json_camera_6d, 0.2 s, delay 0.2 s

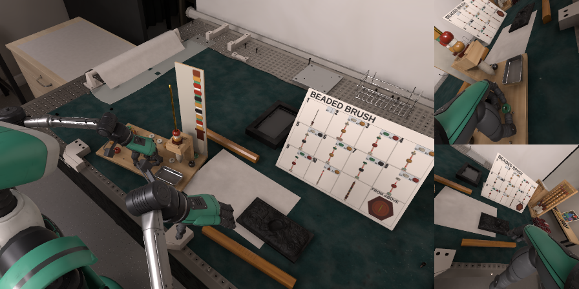R -33 189 754, 1 70 72, 90 -32 30, 96, tips 15 -12 123, 21 106 124, 4 106 125, -13 107 122, -28 104 102. L -248 79 1169, 1 69 72, -100 4 -3, 12, tips 18 -28 106, 17 -65 107, 7 -43 74, -10 -40 66, -21 -39 60. Base. Camera 1706, -1 -70 -72
{"right": {"position": [-0.033, 0.189, 0.754], "rotation": [-0.437, -0.643, 0.629, 0.899, -0.320, 0.298], "gripper": 0.096, "thumb": [0.015, -0.012, 0.123], "index": [0.021, 0.106, 0.124], "middle": [0.004, 0.106, 0.125], "ring": [-0.013, 0.107, 0.122], "little": [-0.028, 0.104, 0.102]}, "left": {"position": [-0.248, 0.079, 1.169], "rotation": [0.043, 0.719, -0.694, -0.999, 0.036, -0.025], "gripper": 0.012, "thumb": [0.018, -0.028, 0.106], "index": [0.017, -0.065, 0.107], "middle": [0.007, -0.043, 0.074], "ring": [-0.010, -0.040, 0.066], "little": [-0.021, -0.039, 0.060]}, "base": [0.000, 0.000, 0.000]}

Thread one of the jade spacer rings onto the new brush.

{"right": {"position": [-0.033, 0.189, 0.754], "rotation": [-0.437, -0.643, 0.629, 0.899, -0.320, 0.298], "gripper": 0.096, "thumb": [0.015, -0.012, 0.123], "index": [0.021, 0.106, 0.124], "middle": [0.004, 0.106, 0.125], "ring": [-0.013, 0.107, 0.122], "little": [-0.028, 0.104, 0.102]}, "left": {"position": [-0.248, 0.079, 1.170], "rotation": [0.043, 0.719, -0.693, -0.999, 0.035, -0.025], "gripper": 0.007, "thumb": [0.018, -0.030, 0.105], "index": [0.018, -0.060, 0.107], "middle": [0.007, -0.043, 0.072], "ring": [-0.010, -0.040, 0.064], "little": [-0.021, -0.039, 0.058]}, "base": [0.000, 0.000, 0.000]}
